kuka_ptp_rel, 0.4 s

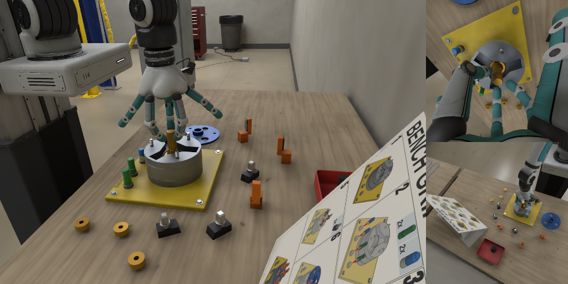R joints 23 14 134 2 31 50, 407 -140 119, 2 1 -100, 26 -96 0, 36, tips 0 -26 146, 113 -37 129, 16 21 147, -15 21 147, -111 -36 131. Torso joints 755. Base. Camera 626 -697 392, -19 87 -46, 98 20 -4

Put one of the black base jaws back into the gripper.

PTP_REL {A1 2.50, A2 0.72, A3 -7.39, A4 -0.84, A5 6.96, A6 -11.45}
GRIP(36.7)
SET_little({little_x -1.0, little_y -0.7, little_z -1.1})
